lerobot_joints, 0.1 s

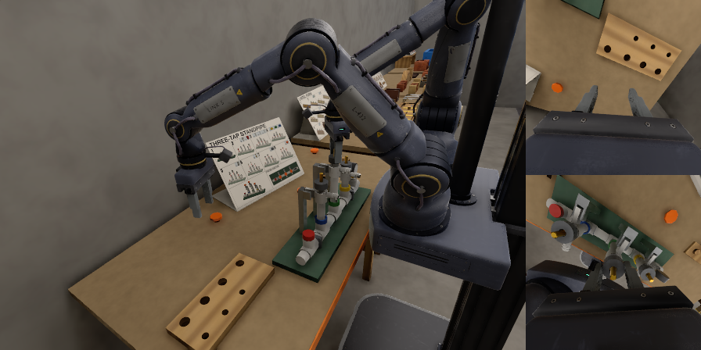R joints -92 46 -59 111 27 58 164, 305 42 266, 0 1 -100, 59 -81 -1, 38. L joints 13 34 -10 73 -14 66 1, 522 419 241, 0 -1 -100, -30 95 -1, 56. Torso joints 596. Base. Camera 19 824 628, 53 -72 -45, -83 -55 -9
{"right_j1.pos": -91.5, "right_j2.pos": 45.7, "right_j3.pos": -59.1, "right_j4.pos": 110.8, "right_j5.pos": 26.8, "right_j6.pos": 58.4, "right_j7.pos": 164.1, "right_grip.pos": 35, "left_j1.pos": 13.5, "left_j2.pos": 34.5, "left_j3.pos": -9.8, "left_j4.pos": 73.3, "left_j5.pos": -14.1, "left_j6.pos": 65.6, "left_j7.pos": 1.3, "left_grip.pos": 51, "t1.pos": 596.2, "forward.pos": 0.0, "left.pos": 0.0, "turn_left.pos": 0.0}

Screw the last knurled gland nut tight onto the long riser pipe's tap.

{"right_j1.pos": -91.8, "right_j2.pos": 46.3, "right_j3.pos": -59.7, "right_j4.pos": 110.7, "right_j5.pos": 27.5, "right_j6.pos": 58.6, "right_j7.pos": 170.0, "right_grip.pos": 47, "left_j1.pos": 13.5, "left_j2.pos": 34.5, "left_j3.pos": -9.8, "left_j4.pos": 73.3, "left_j5.pos": -14.1, "left_j6.pos": 65.6, "left_j7.pos": 1.3, "left_grip.pos": 51, "t1.pos": 596.4, "forward.pos": -0.1, "left.pos": -0.1, "turn_left.pos": 0.0}
